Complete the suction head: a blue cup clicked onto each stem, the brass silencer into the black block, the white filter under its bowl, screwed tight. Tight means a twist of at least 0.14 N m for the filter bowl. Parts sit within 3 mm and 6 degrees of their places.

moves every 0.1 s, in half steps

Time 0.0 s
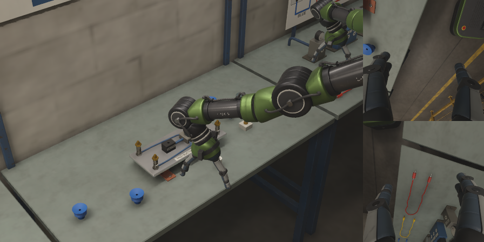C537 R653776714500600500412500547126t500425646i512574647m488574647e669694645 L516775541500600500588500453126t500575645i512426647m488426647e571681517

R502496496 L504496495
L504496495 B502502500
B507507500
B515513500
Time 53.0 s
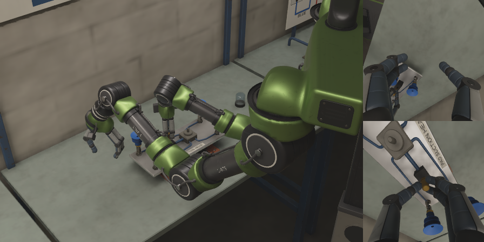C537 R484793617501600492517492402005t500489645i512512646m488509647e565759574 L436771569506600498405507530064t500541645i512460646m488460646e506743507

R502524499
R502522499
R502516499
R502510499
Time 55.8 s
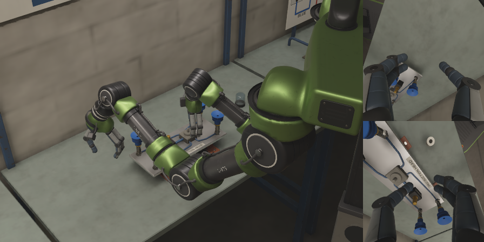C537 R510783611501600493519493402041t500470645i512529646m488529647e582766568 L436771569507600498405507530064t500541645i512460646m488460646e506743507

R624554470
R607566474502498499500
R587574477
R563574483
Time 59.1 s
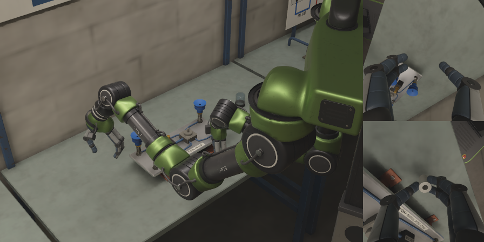C537 R529808609501600495522495402012t500485645i512515646m488514647e609768557 L436771569506600498405507530064t500541645i512460646m488460646e506743507

R445412548500496500500i500489496
R432404561
R425404568500496500500
R421406570
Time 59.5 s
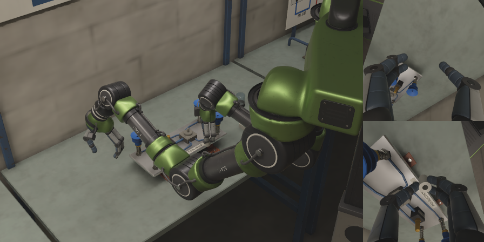C537 R518794618501600495523495403012t500485644i512515646m488514647e595768564 L435771569506600498405507530064t500541645i512460646m488460646e506743507

R424414566500496500500
R429424563
R439440556
R448456548500498500500
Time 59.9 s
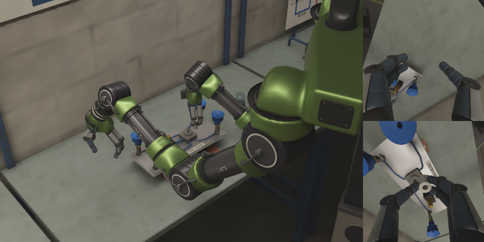C537 R507783628501600495525494403012t500485644i512515646m488514647e580764573 L435771569506600498405507530064t500541645i512460646m488460646e506743507

R461476535
R472492523
R484500513
hold
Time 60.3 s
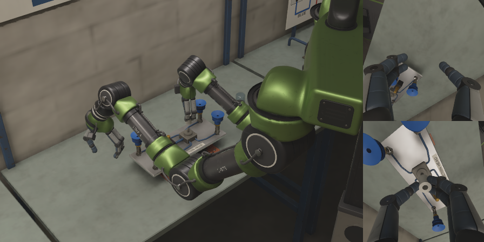C537 R503782632502600494525494403012t500485644i512515646m488514647e574762577 L436771569506600498405507530064t500541645i512460646m488460646e506743507

hold
hold
hold
R502512499497500499500
R501526502494500499500
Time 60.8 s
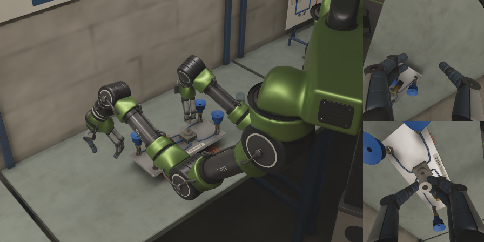C537 R502782632501600494525494403012t500485644i512515646m488514647e573762577 L436771569506600498405507530064t500541645i512460646m488460646e506743507

R501536502
R503536501
R502530499
R502524499
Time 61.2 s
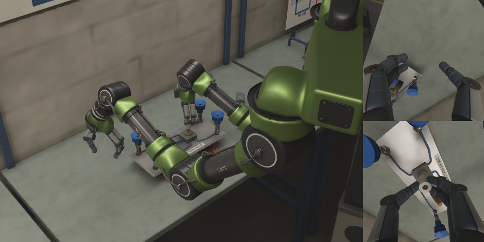C537 R503787632502600492525492404012t500485644i512515646m488514647e574762577 L436771569506600498405507530064t500541645i512460646m488460646e506743507

R501520497
R501520497
R501518497
R502518499
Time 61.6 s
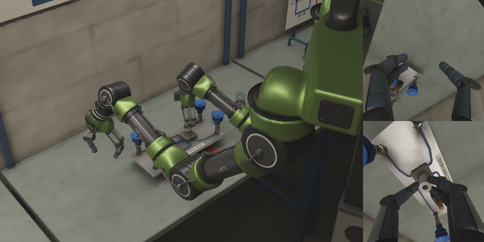C537 R502791632502600492525492404012t500485644i512515646m488514647e575763577 L436771569506600498405507530064t500541645i512460646m488460646e506743507

hold
R502508499
R502502499
hold
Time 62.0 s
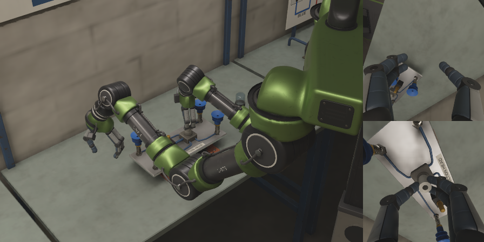C537 R502792632502600492525492404012t500485644i512515646m488514647e576763576 L436771569506600498405507530064t500541645i512460646m488460646e506743507

hold
R502498499t500506498i500494498m500493498
Rt500499500i500499500m500499500
Rt500499500i500502500m500501500
R502494499t500498500i500503500m500503500
R502480499t500497500i500504500m500504500
R502460499t500492500i500508500m500510499
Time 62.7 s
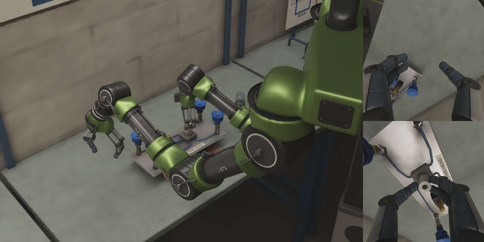C537 R503791632502600492525492404020t500481645i512519646m488518647e576763576 L436771569506600498405507530064t500541645i512460646m488460646e506743507

R506438506500502500500t500488500i500511500m500513499
R515426516500506500500m500510500
R532430539500510500500t500494501i500505500
R552442562500512500500t500496501i500504500m500503500
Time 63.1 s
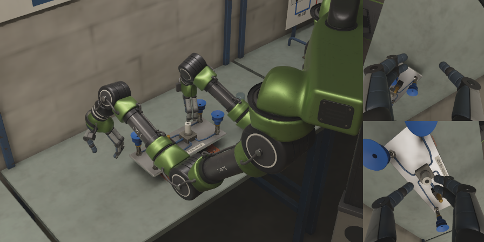C537 R505781636502600492522492403041t500470645i512529647m488529647e573762579 L436771569506600498405507530064t500541645i512460646m488460646e506743507

R572462585502514499500t500491501i500508500m500508500
R584480600502516499500t500492500i500508500
R590494609503518501500m500506500
R592506612503518501500
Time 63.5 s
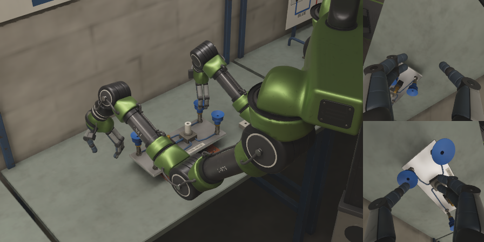C537 R517778651501600492514492401057t500462646i512536647m488536647e575761585 L436771569506600498405507530064t500541645i512460646m488460646e506743507

R592514612503518501500
R592522612502518499500
R592526612502518499500
R592530612502518499500
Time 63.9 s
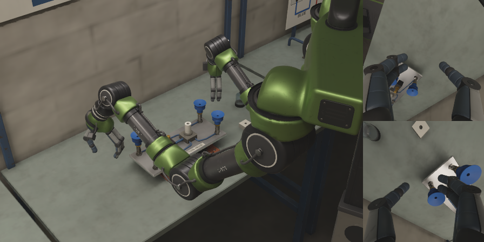C537 R531781669500600492504492400058t500462646i512537647m488537647e578760591 L436771569506600498405507530064t500541645i512460646m488460646e506743507

R591532610503518501500
R591536610503518501500
R588540607503518501500
R587542605504518500500
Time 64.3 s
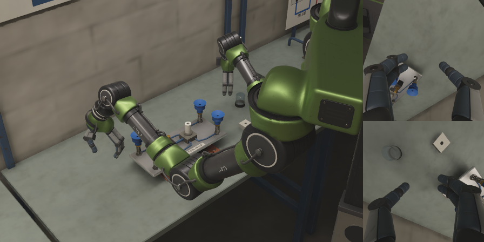C537 R544787686499600493495493400058t500462646i512537647m488537647e582757599 L436771569506600498405507530064t500541645i512460646m488460646e506743507

R582544597504516500500
R574544588504514500500
R561540572503512501500
R550536558
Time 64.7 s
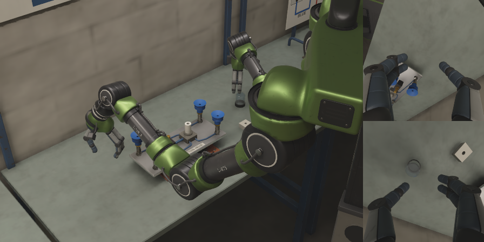C537 R554794699499600494488494401058t500462646i512537647m488537647e584754606 L436771570506600498405507530064t500541645i512460646m488460646e506743507

R535530539
R524526525502502499500
hold
R506508506
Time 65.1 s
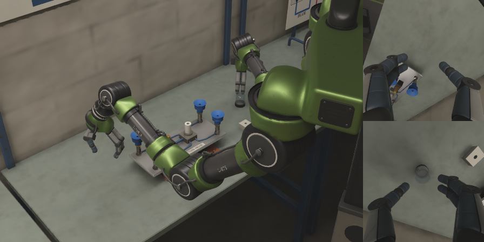C537 R559799705499600494486494401058t500462646i512537647m488537647e585752609 L436771569506600498405507530064t500541645i512460646m488460646e506743507

hold
hold
hold
R502514499
R503532498
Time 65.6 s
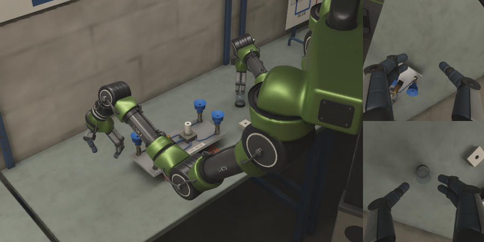C537 R559799705499600494486494401058t500462646i512537647m488537647e585752609 L436771569506600498405507530064t500541645i512460646m488460646e506743507

R503546498
R503552498
R502546499
R502536499t500504500i500496500m500496500
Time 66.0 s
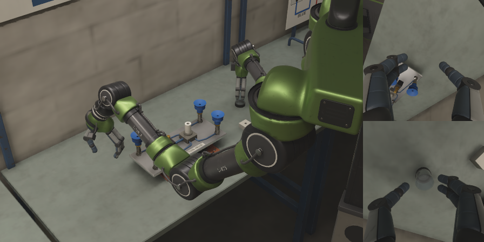C537 R559807705499600494486494401058t500462646i512537647m488537647e586753609 L436771569506600498405507530064t500541645i512460646m488460646e506743507

R502524496t500512500i500488500m500488500
Rt500512500i500488500m500488500
R502506496t500512500i500488500m500488500
Rt500503499i500498499m500497499
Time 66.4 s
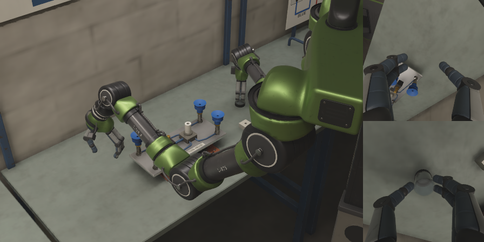C537 R559810705499600494486494401037t500472646i512527647m488527647e586753609 L436771569506600498405507530064t500541645i512460646m488460646e506743507

Rt500512496i500491497m500491497
Rt500522491i500483494m500483494
Rt500527488i500480493m500479493
Rt500526489
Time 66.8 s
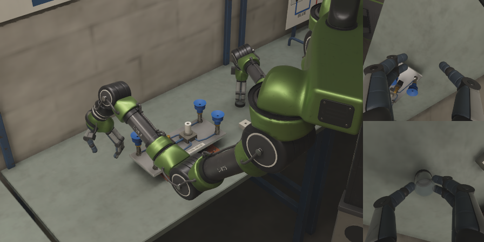C537 R560810705499600494486494401033t500476644i512526646m488526646e586753609 L436771570506600498405507530064t500541645i512460646m488460646e506743507

Ri500479494m500478493
Ri500479493
R501496497
R499490498e498490504 L501492497e497488502
R501478497e498478504 L501480497e497476502
R501460497e498462504 L501462497e498460504
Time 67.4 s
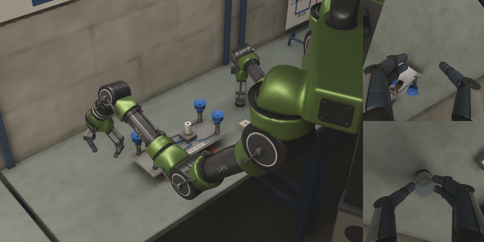C537 R559810705499600494486494401033t500476644i512526646m488526646e586752609 L436770570507600498405507530064t500541645i512460646m488460646e506742507

R501444497e498450504 L502446496e496446505
R501430497e498442504 L502430496500500500500e496438505
R501428497e498440504 L502428496e494434506
R501430497e498438504 L501432497e496436505
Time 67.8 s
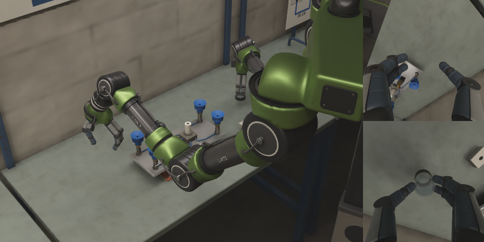C537 R559800705499600495486494401033t500476644i512526646m488526646e586744609 L436761569507600498405507530064t500541645i512460646m488460646e506734507

R501436497e498438504 L501438497e498436504
R501438497e498438504 L501440497e497436502
R501440497e498438504 L501440497e497438502
R501440497e498440504 L501442497e497438502
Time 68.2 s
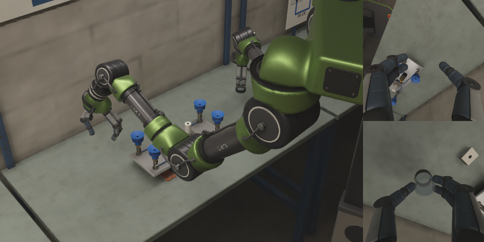C537 R559791705499600494486494401033t500476644i512526646m488526646e586735609 L436751570507600498405507530064t500541645i512460646m488460646e506725508

R501442497e499440503 L502442496e498440501
R501438497e499440503 L502440496e497438502
R501440497e499440503 L502442496e498438501
R502438496e499440503 L501440497e497438502
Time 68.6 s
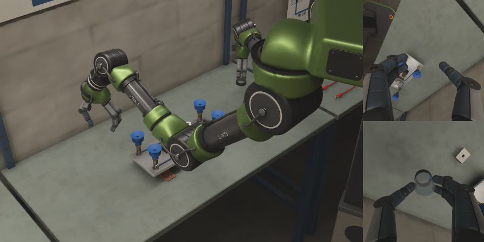C537 R559782705499600494486494401033t500476644i512526646m488526646e586726609 L436742569507600498405507530064t500541645i512460646m488460646e506716508

R502444496e499440503 L501446497e498440501
R502454496e498442504 L501456497e500444500
R501470497e498456504 L501470497e500460500
hold
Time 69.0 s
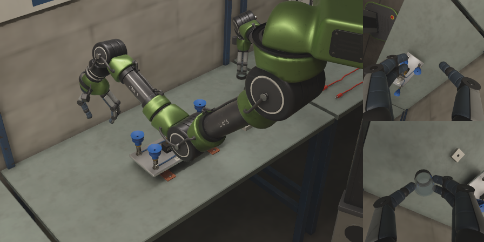C537 R559775705499600494486494401033t500476644i512526646m488526646e586718609 L436735570507600498405507530064t500541645i512460646m488460646e506708507

hold
hold
hold
Rt500524491i500478493m500477492 L502498496
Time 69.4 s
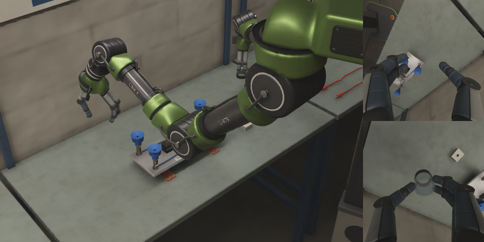C537 R559775705499600494486494401033t500476644i512526646m488526646e586717609 L435735570507600498405507530064t500541645i512460646m488460646e506707507

hold
hold
R493490485500496500500
R480480470500490500500
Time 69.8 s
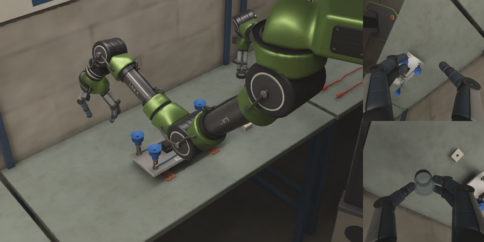C537 R559774705499600494487494401033t500476644i512525646m488525646e586717609 L436735570507600498405507530064t500541645i512460646m488460646e506707507

R460476445500480500500
R442476421500472500500
R426478400500464500500
R415480383500460500500
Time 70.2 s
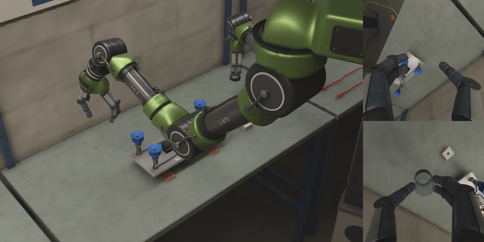C537 R551771696500600495499495400033t500476644i512525646m488525646e585721601 L436735570507600498405507530064t500541645i512460646m488460646e506707507

R409484378500456500500
R406488373500456500500
R406492373498454501500
R406494373498456501500
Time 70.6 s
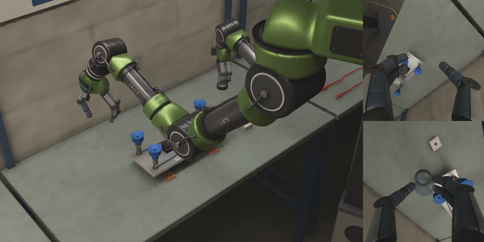C537 R537769677502600495522495403033t500476644i512525646m488525646e585726589 L436735569507600498405507530064t500541645i512460646m488460646e506707507

R406496373498456501500
R404496374498456501500
R403500372498454501500
R406502373498456501500
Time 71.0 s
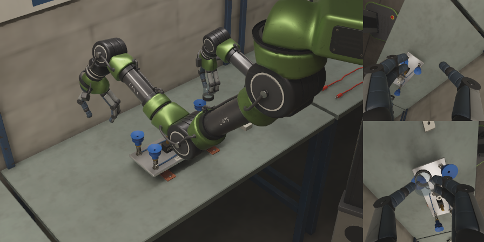C537 R520769655503600495547495412033t500476644i512525646m488525646e585728580 L436735570507600498405507530064t500541645i512460646m488460646e506707507

R409506378500458500500
R414508386500460500500
R427512402500466500500
R440514418498474501500
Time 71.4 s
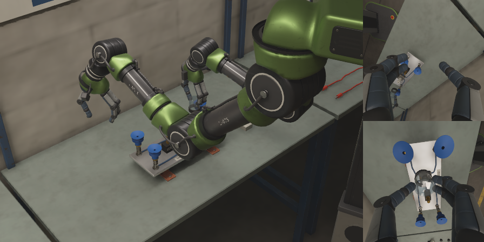C537 R509770640504600496563495422033t500476644i512525646m488525646e584729575 L436735569507600498405507530064t500541645i512460646m488460646e506707507

R458518439
R470518457
R484514475
hold
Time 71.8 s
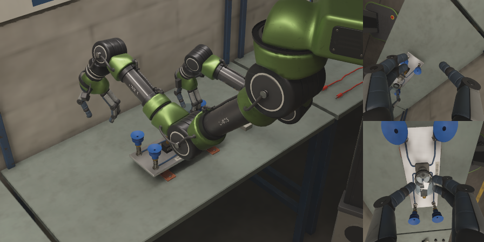C537 R503773632504600496567494426033t500476644i512525646m488525646e583729573 L436735569507600498405507530064t500541645i512460646m488460646e506707507

hold
hold
hold
R501516497
R499536498
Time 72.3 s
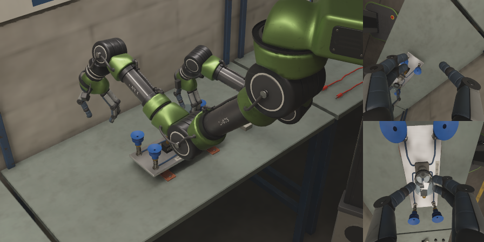C537 R502774632504600496567494426033t500476644i512525646m488525646e583729573 L436735569507600498405507530064t500541645i512460646m488460646e506707507

R501556497499500498500 L501498497
R502566499
R502562499
R502554499
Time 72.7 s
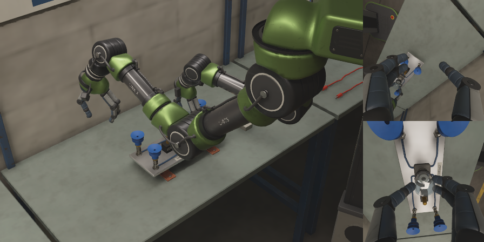C537 R502784632505600495567493426033t500476644i512525646m488525646e583729573 L435735569507600498405507530064t500541645i512460646m488460646e506707507

R502538499
R501528497
R501520497
R501516497
